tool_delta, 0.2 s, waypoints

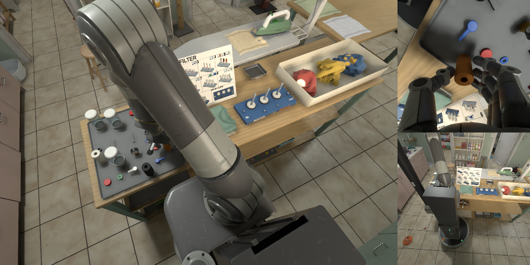R -159 818 418, 7 98 16, -92 0 38, 38, tips 0 -31 175, 30 29 178, 0 31 178, -30 28 178. Base. Head -26 60. Camera 895, 0 87 50, 100 0 0

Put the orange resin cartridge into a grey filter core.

R484491477500500500484t500508497i500497499m500494498r500496499 B500500500
